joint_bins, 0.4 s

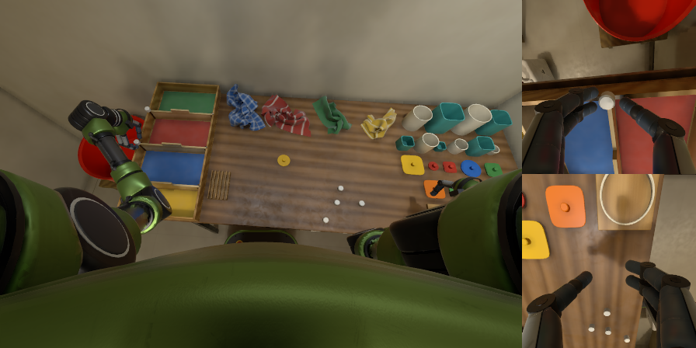R joints 75 7 110 40 -102 118, 259 -610 127, 0 0 -100, -100 -2 0, 45, tips 0 -32 146, 12 30 147, -12 30 147. L joints 37 19 85 27 -82 127, 529 516 78, -8 6 -100, 96 -27 -9, 29, tips 0 23 144, 12 -22 146, -12 -23 146. Torso joints 657. Base. Head 0 69. Camera 87 -1 837, 36 0 -93, 0 -100 0

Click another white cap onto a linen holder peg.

128 128 128 128 128 128 91 128 128 128 128 128 128 128 128 128 127 129 129 127 126 129 72 128 129 129 128 128 128 128 128 128 128 128 128 128 128 128
